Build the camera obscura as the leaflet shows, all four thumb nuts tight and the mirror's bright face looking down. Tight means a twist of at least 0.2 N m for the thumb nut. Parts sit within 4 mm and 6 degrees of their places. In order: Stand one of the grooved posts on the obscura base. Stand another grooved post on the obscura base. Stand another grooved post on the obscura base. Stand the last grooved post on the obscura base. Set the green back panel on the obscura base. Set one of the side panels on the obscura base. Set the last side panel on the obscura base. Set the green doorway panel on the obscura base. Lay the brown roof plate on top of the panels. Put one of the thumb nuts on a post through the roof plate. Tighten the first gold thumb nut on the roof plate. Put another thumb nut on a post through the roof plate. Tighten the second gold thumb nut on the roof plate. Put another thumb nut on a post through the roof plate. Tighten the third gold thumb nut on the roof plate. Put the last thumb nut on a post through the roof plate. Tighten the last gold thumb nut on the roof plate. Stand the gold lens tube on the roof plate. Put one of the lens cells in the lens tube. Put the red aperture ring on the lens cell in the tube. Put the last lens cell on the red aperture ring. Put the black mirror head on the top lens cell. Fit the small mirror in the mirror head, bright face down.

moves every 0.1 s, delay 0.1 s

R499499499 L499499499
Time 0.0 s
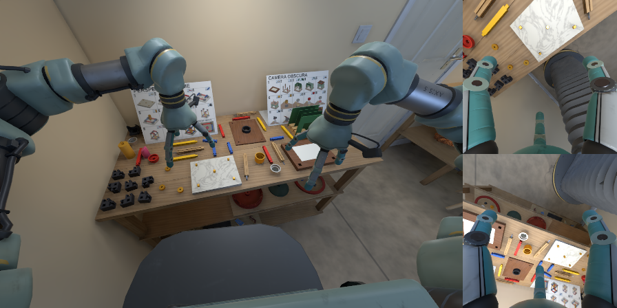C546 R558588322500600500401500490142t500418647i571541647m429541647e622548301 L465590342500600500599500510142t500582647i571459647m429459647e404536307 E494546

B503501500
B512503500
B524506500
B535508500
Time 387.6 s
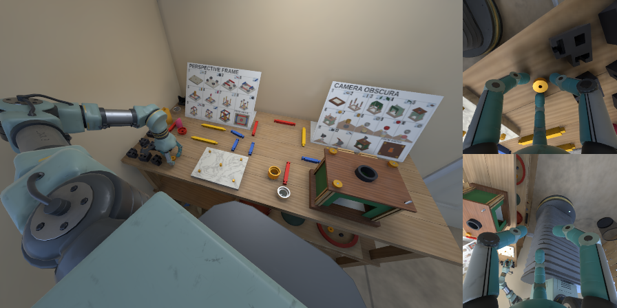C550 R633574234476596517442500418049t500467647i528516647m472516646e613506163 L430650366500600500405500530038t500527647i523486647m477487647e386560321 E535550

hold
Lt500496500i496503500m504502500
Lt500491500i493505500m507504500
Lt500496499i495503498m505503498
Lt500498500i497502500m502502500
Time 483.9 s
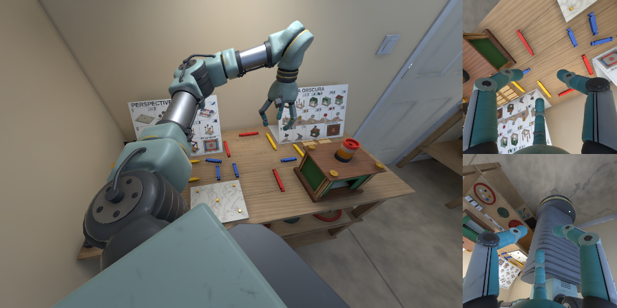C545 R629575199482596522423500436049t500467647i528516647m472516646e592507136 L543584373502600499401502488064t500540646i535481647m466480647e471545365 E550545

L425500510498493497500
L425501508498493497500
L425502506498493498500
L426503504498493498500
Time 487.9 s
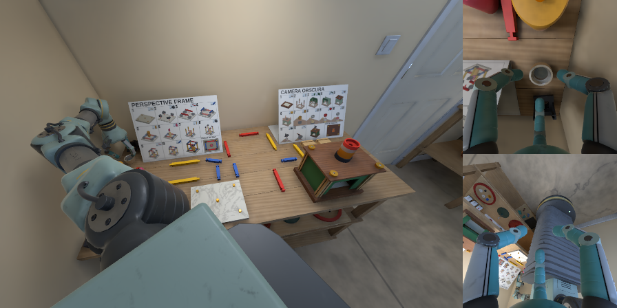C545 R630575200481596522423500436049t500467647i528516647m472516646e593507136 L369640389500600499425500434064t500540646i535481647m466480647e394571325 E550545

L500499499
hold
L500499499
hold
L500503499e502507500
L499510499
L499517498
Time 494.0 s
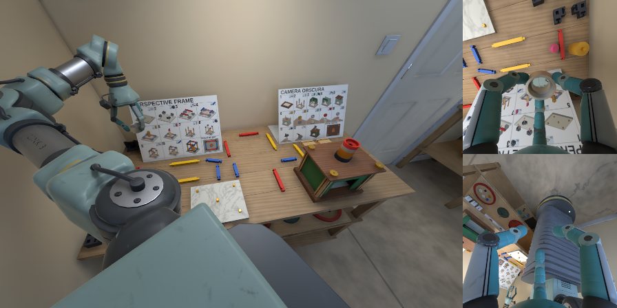C545 R630575200482596522423500436049t500467647i528516647m472516646e593507137 L410590377504599485411496454043t500531646i525486646m475485646e390546319 E550545

L552472502507515501500
L541481505508512501500
L525490505506508501500
hold
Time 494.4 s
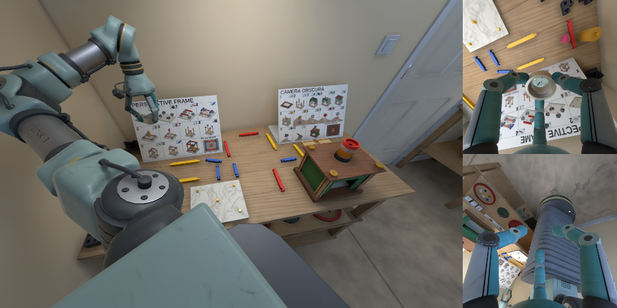C545 R630575200481596522423500436049t500467647i528516647m472516646e592507137 L426581378500600492405498468043t500531646i525486646m475485646e393542323 E550545

L503497501
hold
hold
hold
B501499497
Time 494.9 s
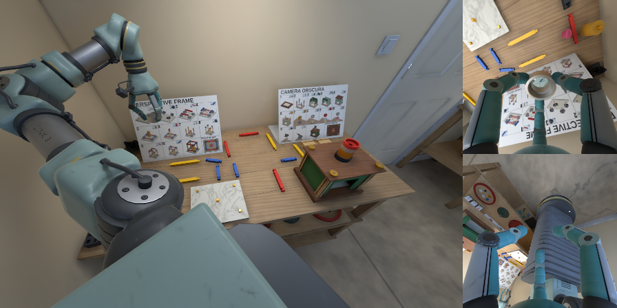C545 R630575199482596522423500436049t500467647i528516647m472516646e592507136 L428581379500600494404498470043t500531646i525486646m475485646e394542324 E550545

B506493490
B514485480
B522475469
B529467459
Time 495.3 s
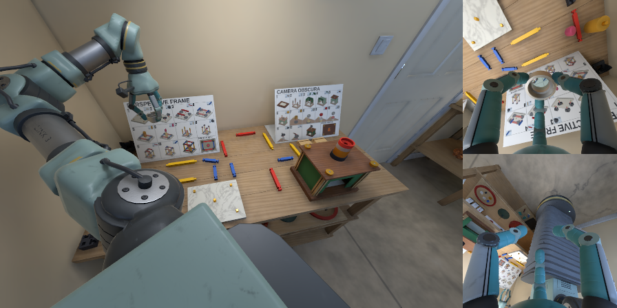C545 R631574199482596522423500436049t500467647i528516647m472516646e595507136 L429581379501600494404499470043t500531646i525486646m475485646e397542324 E550545

B535460449
B540454442
B543449436
B545446433
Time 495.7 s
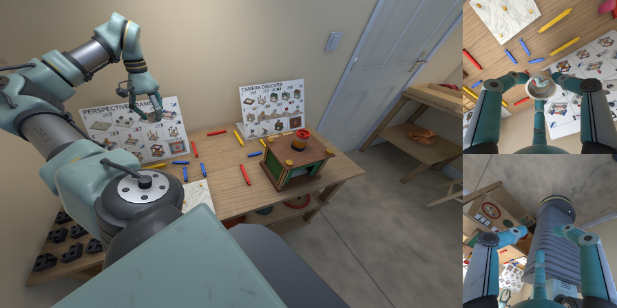C545 R630575199481596522423500436049t500467647i528516647m472516646e593507136 L429581378500600494404498470043t500531646i525486646m475485646e395542324 E550545

B545445431
B545445431
B544447433
B543450437
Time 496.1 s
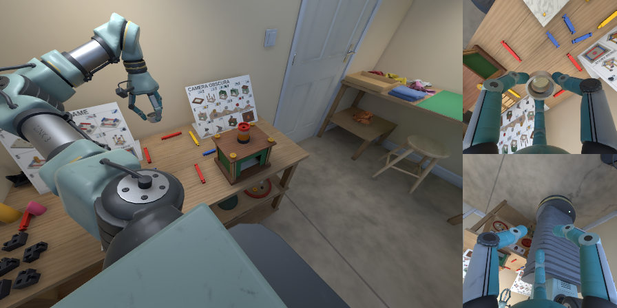C545 R630575199481596522423500436049t500467647i528516647m472516646e592507136 L428581378500600493404498470043t500531646i525486646m475485646e394542324 E550545

B539455443
B534460450
B527468459
B521476469
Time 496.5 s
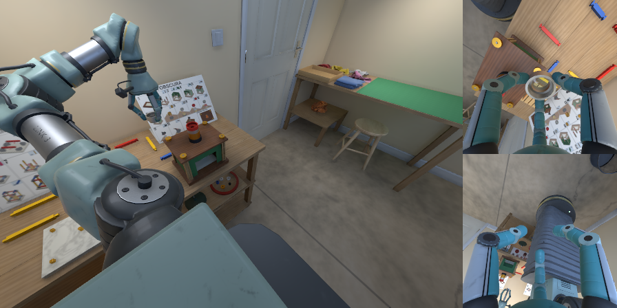C545 R629575199481596522423500436049t500467647i528516647m472516646e591507136 L427581379500600494405498470043t500531646i525486646m475485646e393542324 E550545

B514485480
Lt500487495i485507494
hold
hold
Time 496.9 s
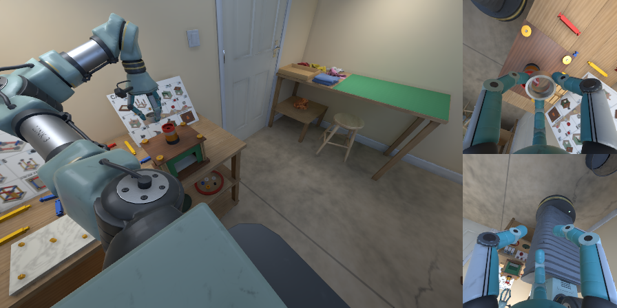C545 R629576199481596523423500436049t500467647i528516647m472516646e590507136 L427580379500600494405498470043t500531646i525486646m475485646e393542324 E550545

hold
hold
hold
hold
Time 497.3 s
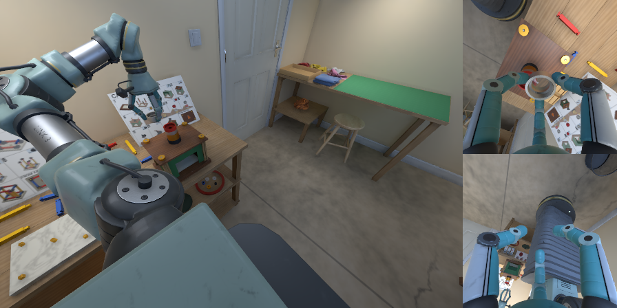C545 R630575199482596522423500436049t500467647i528516647m472516646e593507136 L428581379500600494404498470043t500531646i525485646m475485646e395542324 E550545

hold
hold
L504494501501501500500
L512490503502502501500
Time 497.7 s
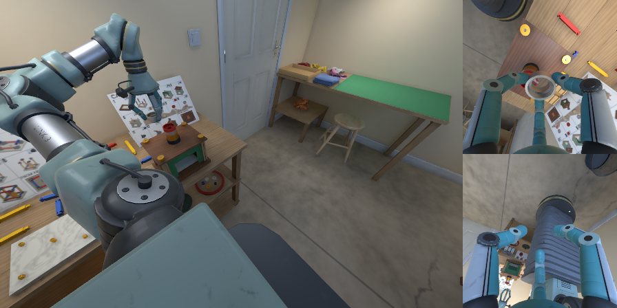C545 R630575199481596522423500436049t500467647i528516647m472516646e592507136 L428581379500600494404498470043t500531646i525485646m475485646e394542324 E550545

L522496508504504501500e510495513
L527508511504505502500e511502516
L522518510e507509512
L513521506
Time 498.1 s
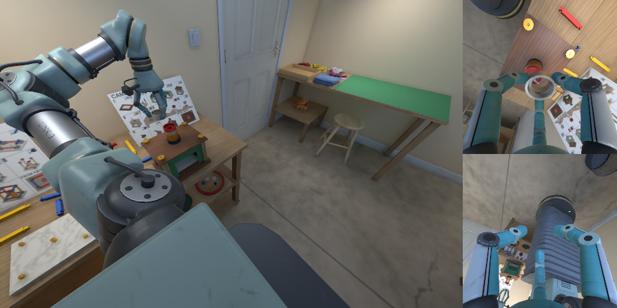C545 R630575200481596522423500436049t500467647i528516647m472516646e593507137 L432579381499600496404498473043t500531646i525485646m475485646e397541327 E550545

L504518502
L500512499501500499500
L499507498
L499504499
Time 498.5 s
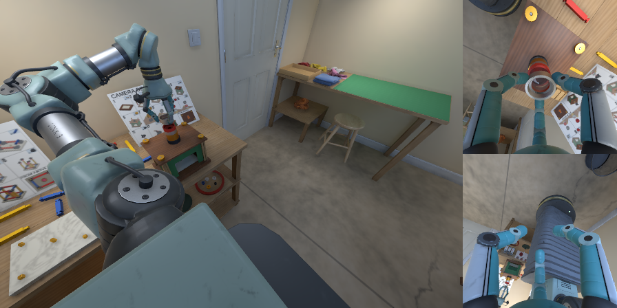C545 R630575199481596522423500436049t500467647i528516647m472516646e592507136 L437587383498600498403497475043t500531646i525485646m475485646e397544329 E550545

L500502499
hold
hold
hold
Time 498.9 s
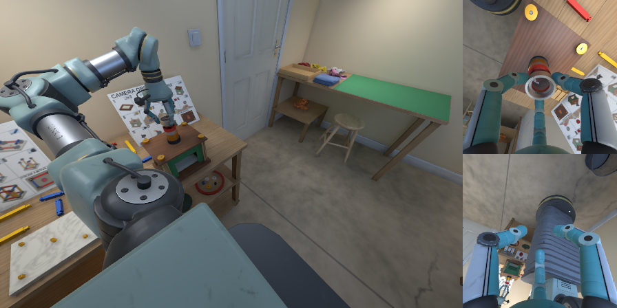C545 R630575199481596522423500436049t500467647i528516647m472516646e592507137 L437588383498600499403498475043t500531646i525485646m475485646e397545329 E550545

L500501499
L501502499500500501500
L502505499
L502505499
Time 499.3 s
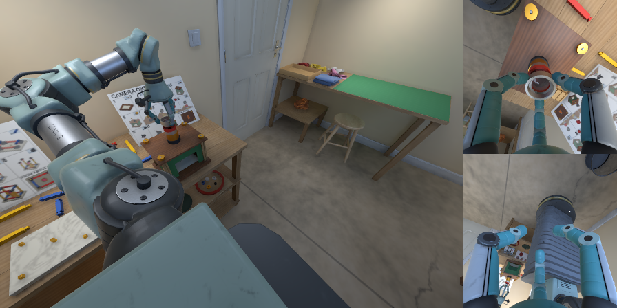C545 R630575199481596522423500436049t500467647i528516647m472516646e592507137 L437589383498600498403498475043t500531646i525485646m475485646e397545329 E550545

L501507499
L500506499
L499505499
hold
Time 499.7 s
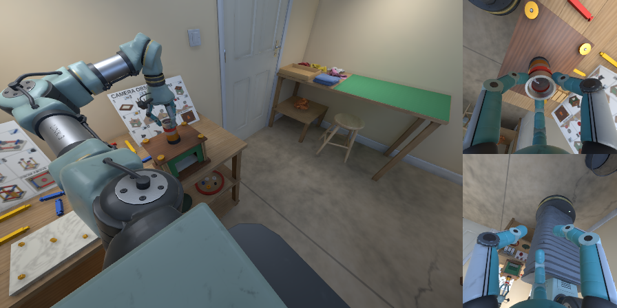C545 R630575199481596522423500436049t500467647i528516647m472516646e592507136 L438591383497600498403497475043t500531646i525485646m475485646e397546329 E550545

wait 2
Lm516509493
hold
L500500499
L500502499
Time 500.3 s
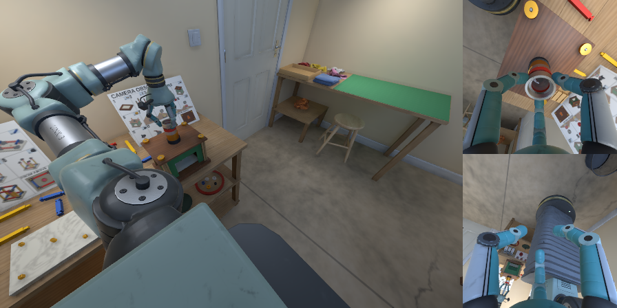C545 R630575199481596522423500436049t500467647i528516647m472516646e592507136 L437592383498600498403497475043t500530646i525485646m475484646e397546329 E550545

L501503499t500493498i492504498m508505497
Lt500501500i499500500m500501500
Lt500502500i501499500m499499500
Lt500502500i502499500m498499500
Lt500503500i503498500m497498500
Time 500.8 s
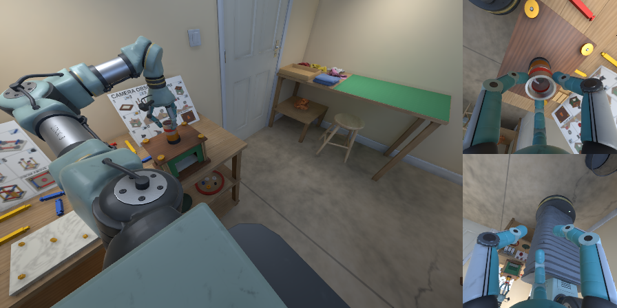C545 R630575199481596522423500436049t500467647i528516647m472516646e592507137 L438593383498600498403497475046t500532646i526485646m473484646e397546329 E550545

Lt500506500i507496500m494496500
Lt500506500m494497500
Lt500503500
Lm498500500
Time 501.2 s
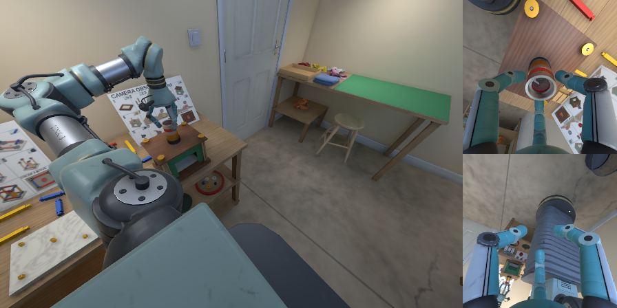C545 R630575199481596522423500436049t500467647i528516647m472516646e592507136 L438593383498600498403497475056t500537646i530482647m469481647e397546329 E550545

hold
L499495499i501500500
L499488499
L499477499
L499466499
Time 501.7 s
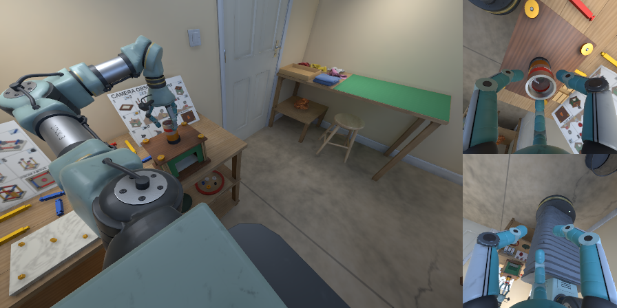C545 R630575199481596522423500436049t500467647i528516647m472516646e592507136 L438592383498600498403497475061t500539646i533481646m466480647e397546329 E550545

L496464503t500499500i498501500m502501500
L490472511500499499500t500494499i492504498m508505498
L487483514t500499500i497501500m502502500
L490492511t500493499i492505498m508505498
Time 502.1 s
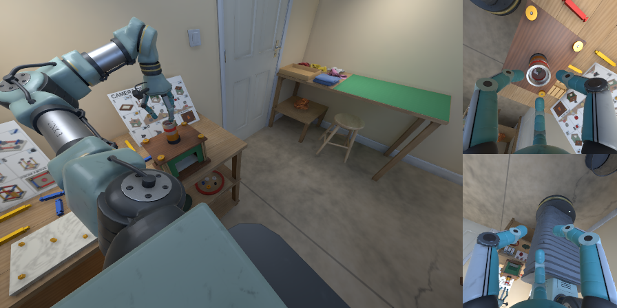C545 R630575199481596522423500436049t500467647i528516647m472516646e592507137 L437583384498600499403497475060t500538646i533481646m467481646e398542330 E550545

Lt500501501i502499501m498499501
hold
hold
hold
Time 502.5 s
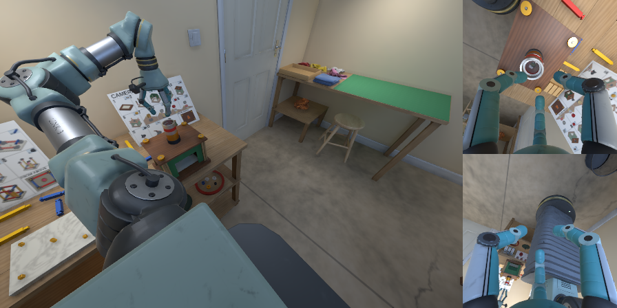C545 R630575199481596522423500436049t500467647i528516647m472516646e592507136 L434580387499600498403498474052t500535646i529483646m471483646e399541331 E550545

hold
Le500496499
L499499499e500485495
Le501476493
Le503469491
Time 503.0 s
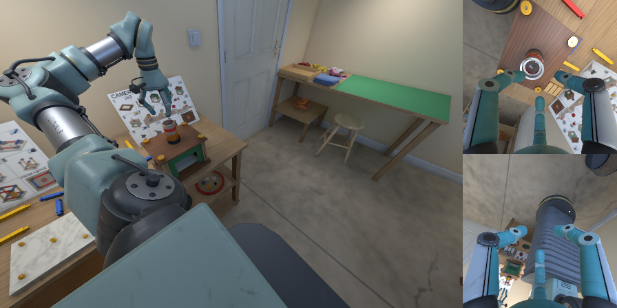C545 R630575199481596522423500436049t500467647i528516647m472516646e592507136 L434580387499600498403498475055t500536647i531482646m469482647e399539331 E550545

Le505466491
Le507463490
R500499499 Le510461491
Le513460491
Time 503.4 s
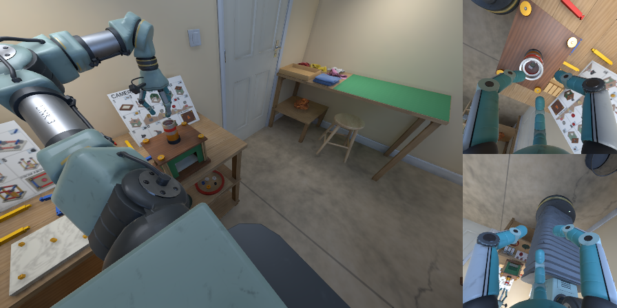C545 R630575199481596522423500436049t500467647i528516647m472516646e592507136 L434580387498600498403498475055t500536647i531482646m469482647e401529328 E550545

Le516460492
Le520460493
Le523459494
Le527460495
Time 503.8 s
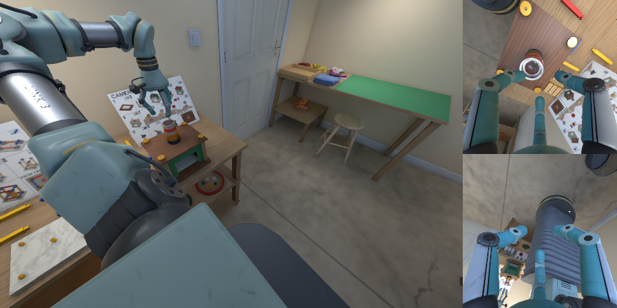C545 R630575200481596522423500436049t500467647i528516647m472516646e592507137 L434581387498600498403498475055t500536647i531482646m469482647e405516325 E550545

Le530461497
Le533463498
Le536465500
Le532473501
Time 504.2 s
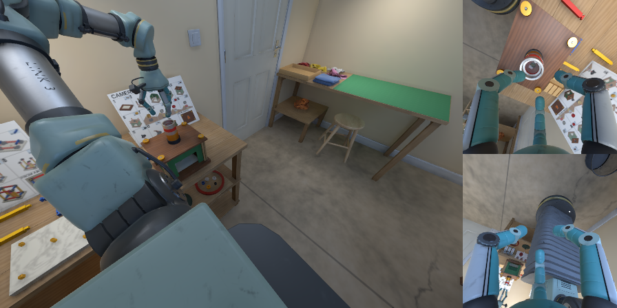C545 R630575200481596522423500436049t500467647i528516647m472516646e592507137 L434581387498600498403498474055t500536647i531482646m469482647e414503324 E550545

hold
hold
hold
hold
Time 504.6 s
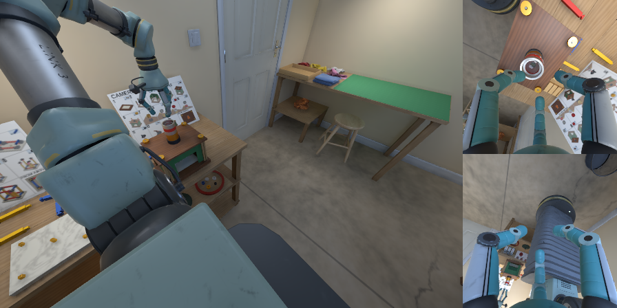C545 R630575199481596522423500436049t500467647i528516647m472516646e592507137 L434580387498600498403498475055t500536647i531482646m469482647e422496324 E550545

hold
hold
B499501501
B495504503
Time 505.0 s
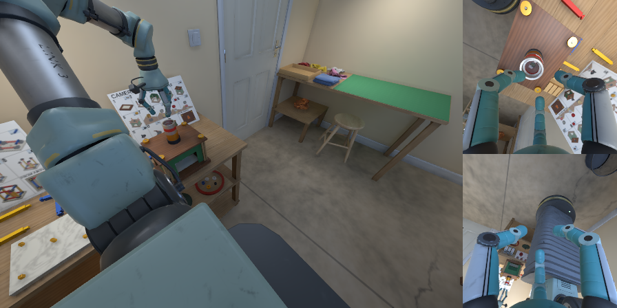C545 R630575199481596522423500436049t500467647i528516647m472516646e592507136 L434580387498600498403498474055t500536647i531482646m469482647e422496324 E550545

B488508508
B479514513
B472519519
B464524523
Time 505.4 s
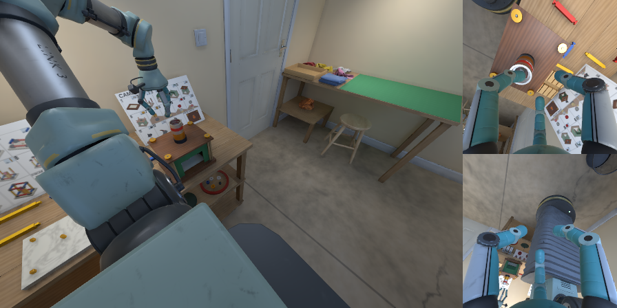C545 R629576199481596522423500436049t500467647i528516647m472516646e591507136 L433580387498600498403498474055t500536647i531482646m469482647e422496324 E550545

L496500501 B458528528
B452531531
B448534534
B443537537
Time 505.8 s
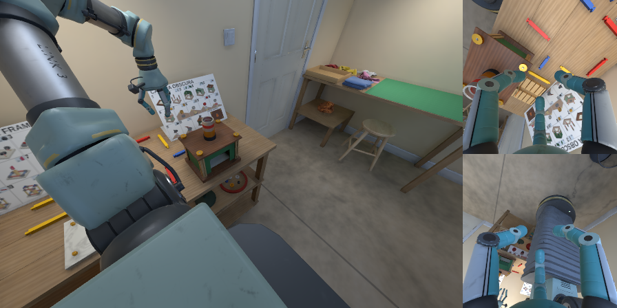C545 R629575199481596522423500436049t500467647i528516647m472516646e593507135 L434580387498600498403498474055t500536647i531482646m469482647e426496324 E550545

B440539539
B437540541
B436541541
B436541542
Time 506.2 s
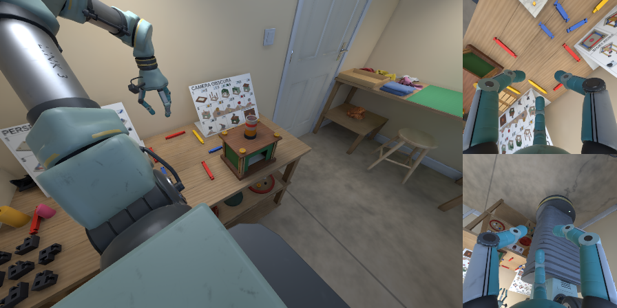C545 R630575199481596522423500436049t500467647i528516647m472516646e592507136 L434580387498600498403498474055t500536647i531482646m469482647e422496323 E550545

B437540541
B439539540
B443538537
L501498498 B447535535
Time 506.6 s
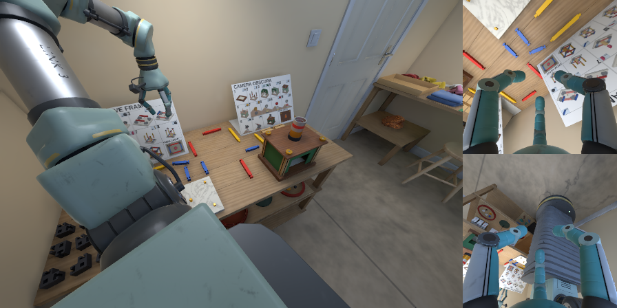C545 R630575199482596522423500436049t500467647i528516647m472516646e595507135 L434580388499600498403498474055t500536647i531482646m469482647e428496325 E550545

B451532532
B457528528
B463524524
B470520519
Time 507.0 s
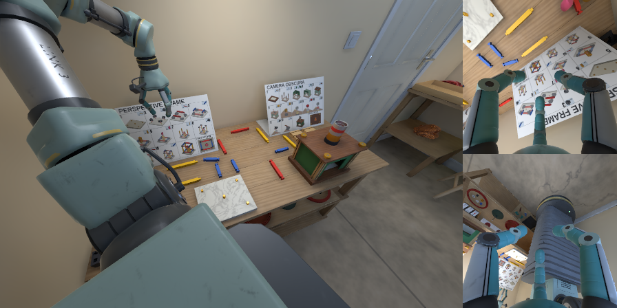C545 R630575199482596522423500436049t500467647i528516647m472516646e595507136 L435580388499600498403498475055t500536647i531482646m469482647e427496325 E550545

B478515515
B486510509
hold
hold
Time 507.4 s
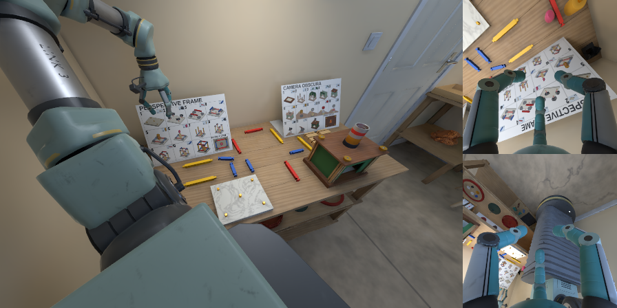C545 R630575199482596522423500436049t500467647i528516647m472516646e594507137 L435580388499600498403498475055t500536647i531482646m469482647e424496324 E550545

hold
hold
hold
hold
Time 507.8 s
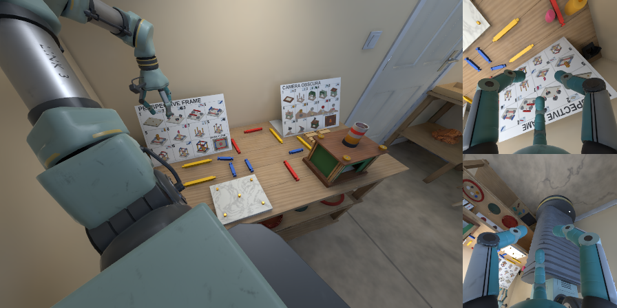C545 R630575200481596522423500436049t500467647i528516647m472516646e592507137 L434580388498600498403498474055t500536647i531482646m469482647e422496324 E550545

hold
hold
hold
hold
